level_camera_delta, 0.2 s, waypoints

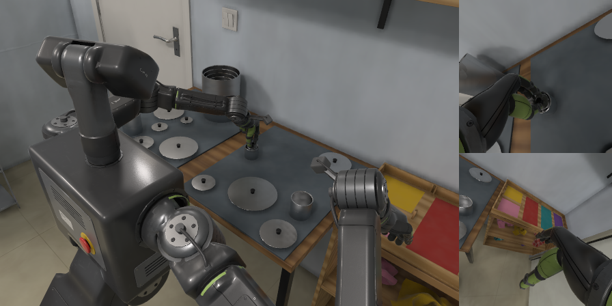R 284 542 452, 0 100 0, 86 0 50, 96, tips 15 -12 123, 21 106 124, 4 106 125, -13 107 122, -28 104 102. L 97 738 1084, 2 100 1, -42 2 -91, 0, tips 15 -38 124, 25 -60 126, 6 -45 122, -10 -43 56, -22 -42 51. Base. Camera 1611, 1 59 81, 100 -2 0

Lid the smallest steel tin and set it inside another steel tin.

R500500500 L501510500500500500499t503486495i496514495m500503498r500500500l501501501 B500500500
